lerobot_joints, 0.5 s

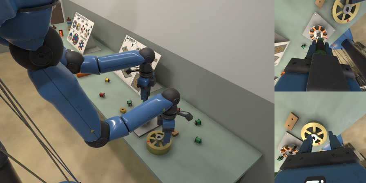R joints 20 11 94 0 -105 -150, 474 -362 113, 0 -1 -100, -77 -63 1, 55. L joints -39 47 50 0 -98 -37, 551 -174 204, 0 0 -100, -97 -23 0, 30. Torso joints 795. Base. Camera -109 -683 836, 62 53 -59, 65 -76 1
{"right_j1.pos": 20.2, "right_j2.pos": 10.9, "right_j3.pos": 94.1, "right_j4.pos": -0.4, "right_j5.pos": -105.1, "right_j6.pos": -149.7, "right_grip.pos": 58, "left_j1.pos": -39.5, "left_j2.pos": 47.4, "left_j3.pos": 50.4, "left_j4.pos": 0.1, "left_j5.pos": -97.7, "left_j6.pos": -37.0, "left_grip.pos": 32, "t1.pos": 794.6, "forward.pos": 0.0, "left.pos": 0.0, "turn_left.pos": 0.0}

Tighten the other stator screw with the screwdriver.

{"right_j1.pos": 20.2, "right_j2.pos": 11.1, "right_j3.pos": 93.9, "right_j4.pos": -0.4, "right_j5.pos": -105.1, "right_j6.pos": -149.7, "right_grip.pos": 58, "left_j1.pos": -39.4, "left_j2.pos": 46.6, "left_j3.pos": 51.3, "left_j4.pos": 0.1, "left_j5.pos": -97.8, "left_j6.pos": -99.7, "left_grip.pos": 0, "t1.pos": 794.3, "forward.pos": 0.1, "left.pos": 0.1, "turn_left.pos": 0.0}
